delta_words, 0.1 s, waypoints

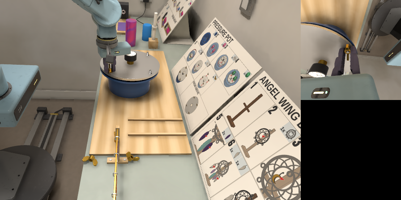R -114 415 711, 0 100 0, -90 0 -44, 14. Base. Camera 549, 5 60 79, 100 -8 0

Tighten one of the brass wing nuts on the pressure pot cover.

R away 2 cw 22 close 13 B500500500
